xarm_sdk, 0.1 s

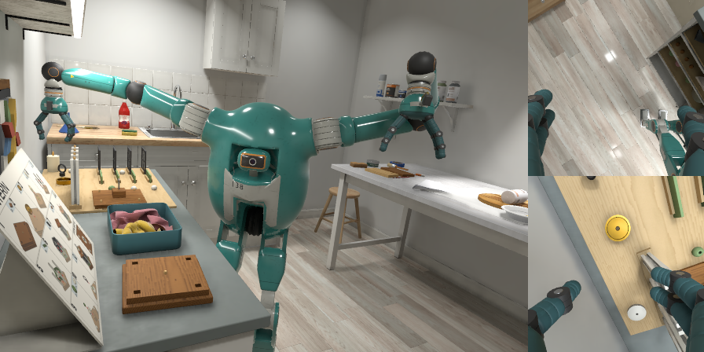R 99 -764 206, 1 0 -100, -27 96 0, 74, tips 0 -46 146, 12 44 147, -12 44 147. L 325 453 338, 30 0 -95, 0 -100 0, 126, tips 0 75 145, 12 -74 147, -12 -74 147. Base. Camera 1319 176 451, -97 -11 -23, -14 99 10
right.set_servo_cartesian([98.8, -764.5, 206.2, 179.9, 0.3, -164.4])
right.set_gripper_position(497)
right.move_thumb(0.0, -46.3, 145.8)
right.move_index(11.5, 44.5, 146.6)
right.move_middle(-11.5, 44.5, 146.6)
left.set_servo_cartesian([324.9, 452.6, 337.9, 179.8, -17.3, 0.0])
left.set_gripper_position(850)
left.move_thumb(0.0, 75.1, 145.4)
left.move_index(11.5, -74.1, 146.5)
left.move_middle(-11.5, -74.1, 146.5)
base.move(0.0, 0.0, 0.0)

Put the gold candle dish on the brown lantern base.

right.set_servo_cartesian([71.3, -771.9, 168.2, 180.3, 0.1, -164.4])
right.set_gripper_position(496)
right.move_thumb(0.0, -45.9, 145.9)
right.move_index(11.5, 44.8, 146.6)
right.move_middle(-11.5, 44.8, 146.6)
left.set_servo_cartesian([324.9, 452.7, 338.4, 179.8, -17.3, 0.0])
base.move(0.0, 0.1, 0.0)
